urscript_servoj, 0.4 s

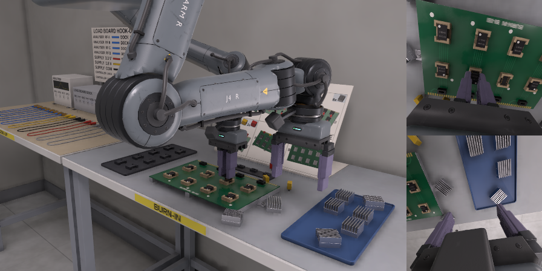R joints -31 -3 8 130 13 -99 -21, 247 -304 123, 0 0 -100, 0 -100 0, 94. L joints 53 1 -98 79 -73 -34 165, 318 -57 47, 0 0 -100, 0 100 0, 16. Torso joints 630. Base. Camera -408 -631 403, 71 65 -26, 68 -74 1
servoj([-0.5360, -0.0466, 0.1463, 2.2649, 0.2192, -1.7320, -0.3657]) # right
rq_move(0) # right
servoj([0.9309, 0.0201, -1.7155, 1.3742, -1.2714, -0.5979, 2.8757]) # left
rq_move(211) # left
set_torso([0.630])
set_base([0.000, 0.000, 0.0000])

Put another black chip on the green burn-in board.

servoj([0.9206, 0.0142, -1.7237, 1.3454, -1.2460, -0.5984, 2.8483]) # left
rq_move(221) # left
